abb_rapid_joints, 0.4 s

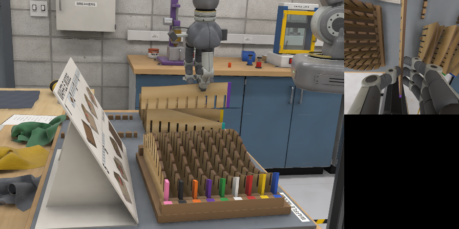R joints -5 19 32 121 -35 57 101, 428 212 212, 0 -12 -99, 41 -91 10, 0, tips 0 -12 176, 30 11 178, 0 11 178, -30 11 178. Torso joints 863. Base. Camera 275 1353 428, 20 -94 -27, -98 -21 5
MoveAbsJ [-5.3,18.8,31.7,121.0,-35.3,57.0,100.9], vmax, fine, tool0;
g_MoveTo 0.0;
Set_thumb [0.0,-12.2,175.6];
Set_index [30.3,10.6,177.8];
Set_middle [0.0,10.6,178.1];
Set_ring [-30.3,10.9,177.6];
Set_torso [862.9];
Set_base [0.0,0.0,0.0];

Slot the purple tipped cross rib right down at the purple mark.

MoveAbsJ [-17.3,24.0,32.1,115.1,-38.6,59.6,112.3], vmax, fine, tool0;
g_MoveTo 0.6;
Set_thumb [0.0,16.1,159.6];
Set_index [30.3,-4.1,171.3];
Set_middle [0.0,-5.3,171.4];
Set_ring [-30.3,-4.0,171.8];
